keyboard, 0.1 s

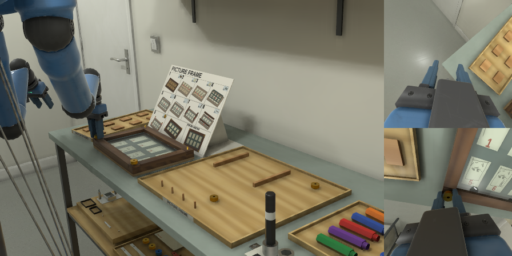R -399 564 1682, 1 100 0, 85 -1 -53, 24. L -658 489 1897, 16 82 55, 96 0 -28, 46. Base. Camera 1470, -2 31 95, 100 5 0

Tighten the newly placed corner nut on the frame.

R> e11 x23
